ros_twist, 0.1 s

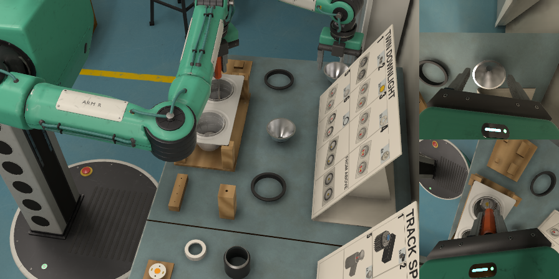R 491 102 944, 0 0 -100, 82 58 0, 25. L 807 252 852, 0 0 -100, 98 -17 0, 87. Base. Camera 738 -957 1868, -18 65 -74, 98 19 -6

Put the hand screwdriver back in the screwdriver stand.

right_twist: {linear: {x: 0.005, y: -0.002, z: 0.000}, angular: {x: 0.02, y: 0.04, z: 0.08}}
right_gripper: {position: 0.000}
left_twist: {linear: {x: 0.000, y: 0.000, z: 0.000}, angular: {x: 0.00, y: 0.00, z: 0.00}}
left_gripper: {position: 0.087}
cmd_vel: {linear: {x: 0.000, y: 0.000}, angular: {z: 0.00}}
